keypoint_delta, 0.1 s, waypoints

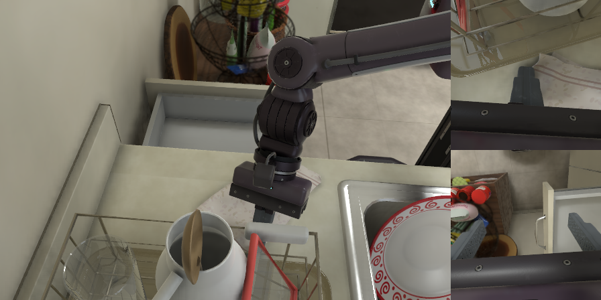R 233 376 798, 0 100 0, -9 0 -100, 110. L 54 563 286, -17 83 -53, -90 9 43, 0. Camera 1490, 0 76 65, 100 -1 0

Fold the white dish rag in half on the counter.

R499500501 L487502503500501501500501501
